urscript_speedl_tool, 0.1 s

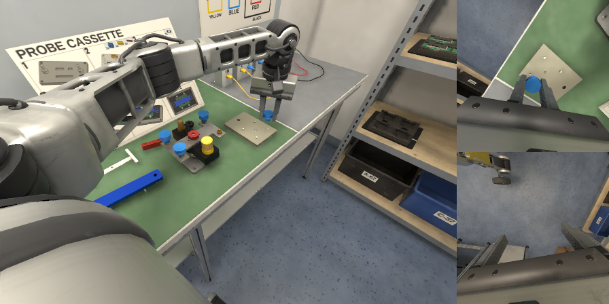R 482 217 -50, 0 100 0, 39 0 92, 110. L 118 348 490, 0 100 0, -94 0 35, 27. Base. Head 36 46. Camera 423, 0 72 70, 100 0 0

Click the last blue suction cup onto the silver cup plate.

speedl(in_tool([0.000, 0.000, 0.000, 0.00, 0.00, 0.00]), a=5) # right
rq_move(0) # right
speedl(in_tool([0.177, 0.158, -0.174, 0.01, 0.01, -0.27]), a=5) # left
rq_move(255) # left
set_base([0.000, 0.000, 0.00])
set_head([0.00, 0.00])
